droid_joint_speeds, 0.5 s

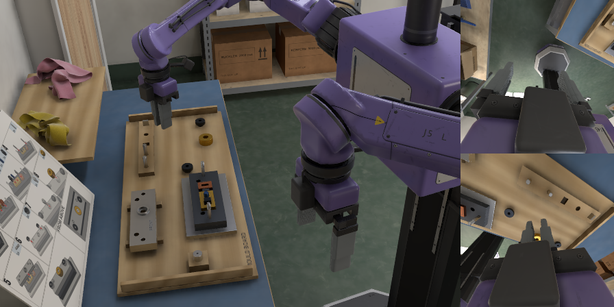R joints 134 66 38 102 -48 -91 29, 488 -379 123, 0 1 -100, 41 -91 -1, 17. L joints 154 66 46 120 -24 -116 84, 401 286 269, 0 0 -100, 0 -100 0, 94. Torso joints 730. Base. Camera 707 806 837, -26 -78 -57, -94 35 -5

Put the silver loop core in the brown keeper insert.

[-0.16, 0.07, -0.09, -0.65, 0.05, 0.07, 0.19, 0.82, 0.00, 0.00, 0.00, 0.00, 0.00, 0.00, 0.00, 0.00, 0.001, 0.000, 0.000, 0.000]
